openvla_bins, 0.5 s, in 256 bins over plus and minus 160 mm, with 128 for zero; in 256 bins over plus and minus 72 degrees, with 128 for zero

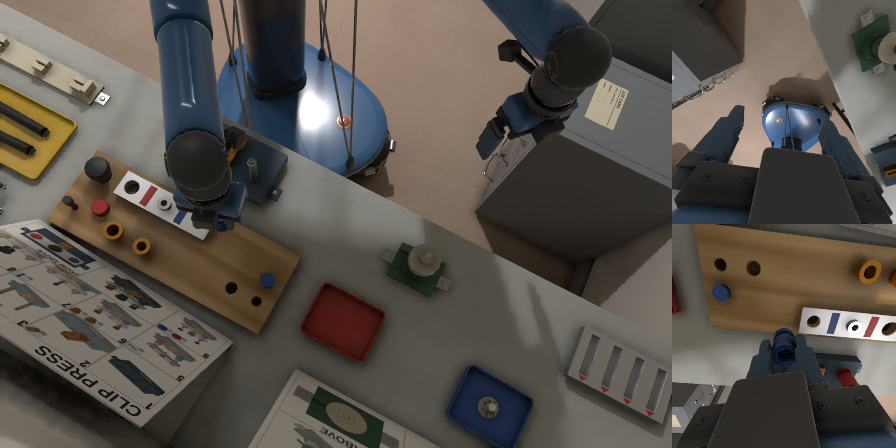R -189 -11 925, -7 31 95, -98 -20 0, 29. L 284 -136 914, -7 30 95, -93 33 -17, 94. Base. Camera 1011, 7 -31 -95

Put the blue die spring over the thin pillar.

155 62 119 130 117 95 55 128 128 128 128 128 128 255 128 128 128
